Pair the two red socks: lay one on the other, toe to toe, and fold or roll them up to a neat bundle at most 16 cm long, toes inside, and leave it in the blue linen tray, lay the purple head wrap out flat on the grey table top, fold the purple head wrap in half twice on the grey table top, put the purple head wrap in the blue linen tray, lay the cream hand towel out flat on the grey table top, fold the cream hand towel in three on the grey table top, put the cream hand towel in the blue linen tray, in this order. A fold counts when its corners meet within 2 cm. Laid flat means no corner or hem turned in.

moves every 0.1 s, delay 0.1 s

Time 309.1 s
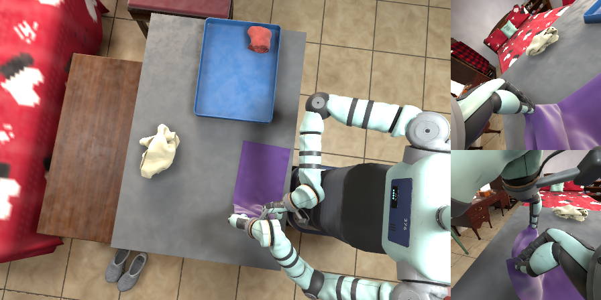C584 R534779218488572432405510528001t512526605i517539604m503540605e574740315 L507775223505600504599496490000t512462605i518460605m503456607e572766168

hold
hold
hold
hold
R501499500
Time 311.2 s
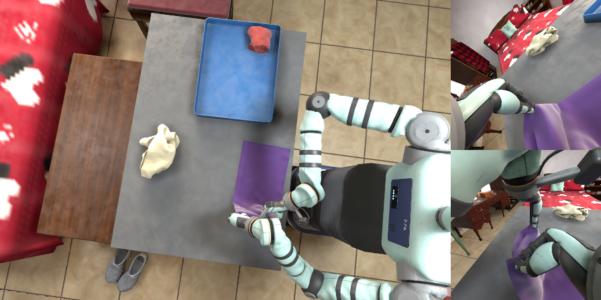C584 R534779218488571431405510528001t512526605i517539604m503540605e574740316 L507775223504600503599496490000t513462605i518459605m503456607e571766169

B499482500
R502498503499500500500 B499467500
B498455500
B497447500
B497444500
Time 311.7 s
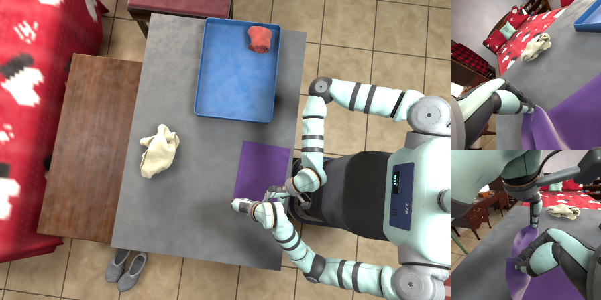C584 R537779234488571431405511528001t512526605i517539604m503540605e577740330 L509775239505600503599496490000t513462605i518459605m503456607e573766183

B498445500
B498449500
B498458500
B499471500
B499486500
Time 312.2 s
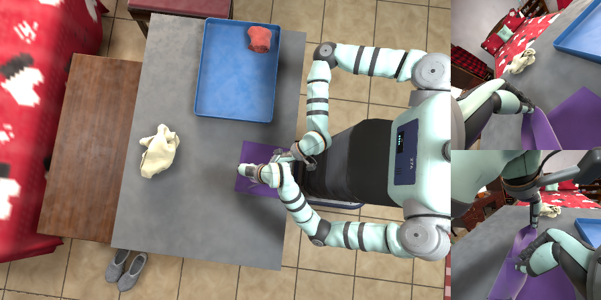C584 R541779262488571430405511528001t512526605i517539604m503540605e582740357 L514775267504600503599496490000t513462605i518459605m503455607e578766210

hold
hold
hold
hold
hold
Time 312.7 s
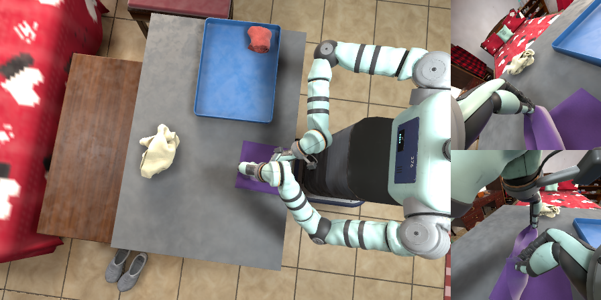C584 R542779262488571431405511528001t512526605i517539604m503540605e582740360 L514775266505600504599496490000t513462605i518459605m503455607e579766213

hold
hold
hold
hold
hold
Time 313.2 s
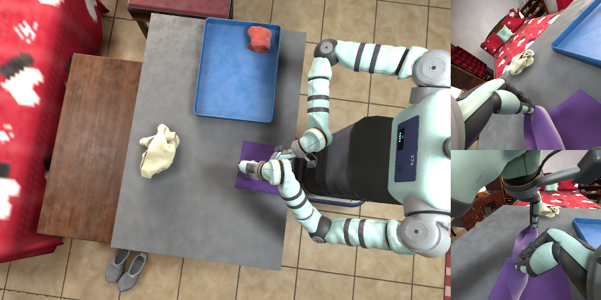C584 R542779263488571431405511528001t512526605i517539604m503540605e582740360 L515775267504600503599496490000t513462605i518459605m503455607e579766213

hold
hold
hold
hold
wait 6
R502499502497501500500 L502499502497500501500
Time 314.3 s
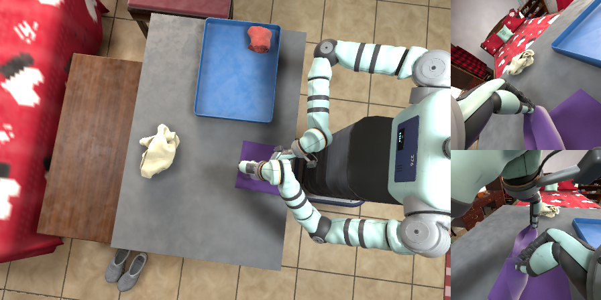C584 R542779263488571431405511528001t512526605i517539604m503540605e582740360 L514775267504600503599496490000t513462605i518459605m503455607e579766213

R503501505493501501500e512517509 L502499505494501501500
R504502508490502502500e520528512 L502500508491501501500
R504502510488503502500e526532513 L502502510489501502500
R504503510487504502500e530534511 L503502511489502502500
R504504509487504503500e532534508 L503502510489502502500
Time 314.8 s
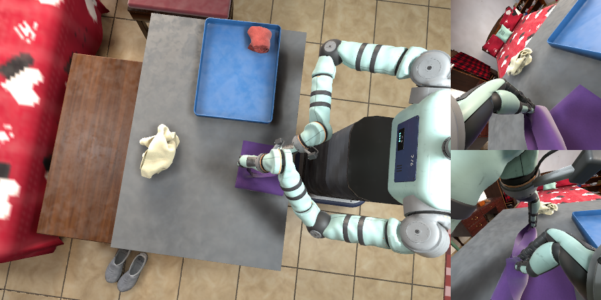C584 R543780266484559421405514529001t512526605i517539604m503540605e590751365 L515776271502599488599496489000t513462605i518459605m503455607e578764218

R504505508487504503500e533532506 L504504509488502502500e493491509
R504506508487504503500 L503504509488503502500e490488507
R505506508487504504500e534527502 L503505509488503502500t501492497
R505506508487505504500e538530497 L503505509488502503500
R504506508487505504500e539529492 L503505509488502503500
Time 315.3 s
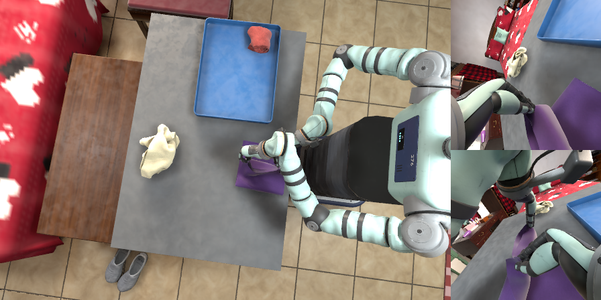C584 R544783270475537410407516533001t512526605i517539604m503540605e608767369 L516779276498594465599497485000t513462605i518459605m503455607e574760224

R504506508488505504500e540528489 L503506510488502503500t501492498
R504507508488505504500 L503506509488503503500
R503508508488505505500 L503507509488503503500
R503508507488506505500 L503508509488503503500
R504508506488506505500 L504509508488503503500
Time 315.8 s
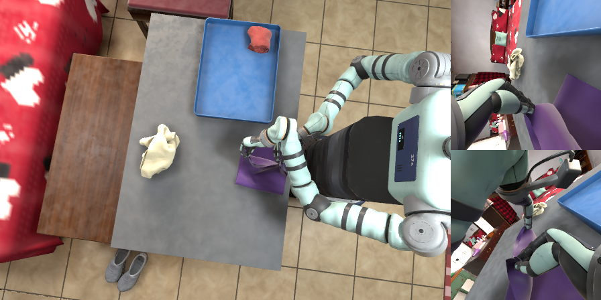C584 R545786274465513407409518537001t512526605i517539604m503540605e629781364 L517783281490582444598498481000t513462605i518459605m503455607e574758232

R504508506489506505500e540517468 L504510508488503503500
R504509507489506505500 L503510508488503504500
R504510507489506505500 L503511508488504504500
R504510506490506505500 L503511508488504504500e501493516
R503510505491505504500 L503511507489503504500
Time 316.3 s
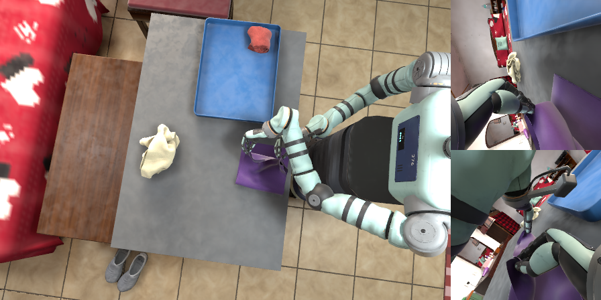C584 R546790279455490411412518543001t512526605i517539604m503540606e650789347 L518789286481565427597499475000t513462605i518459605m503455607e575755241

R503509504491505504500 L503510506490503503500t501490497i499505498e501491516
R503506503493504503500 L503507504493502502500t501489497m501506497
R502503501496503502500 L502503501496501502500t501488496i499506498e500494508
R501501500 L502501501498501501500t501489497
L501499500t501490497i500505498
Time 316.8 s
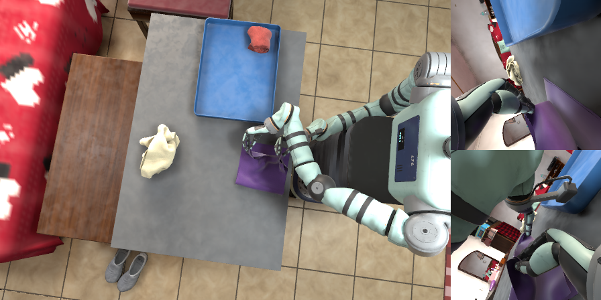C584 R547794281450477417414519547001t512526605i517539604m503540606e659790330 L519794288475552418596500471000t513462605i517459605m504455607e576752248

Lt501492498i500503499m500505498
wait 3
Lm500505497
R500498499 L501499499
hold
L501499499
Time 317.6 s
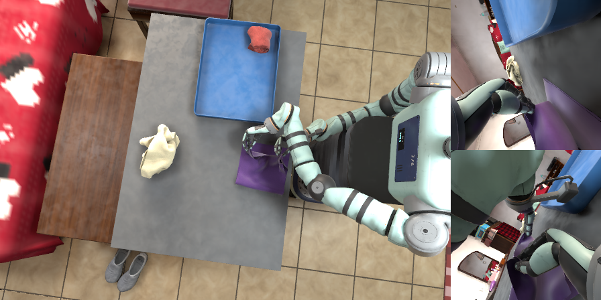C584 R547794281450477417414519547001t512526605i517539604m503540606e659790329 L519794288475552419596500471000t512462605i518460605m502455607e576751249

hold
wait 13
R502499500 L500500501502501499500
R504500501501501500500 L499501502504502499500e496495498
R505502502502501499500 L499502503505502498500
R506502503503501498500 L498503504506503498500e494493497
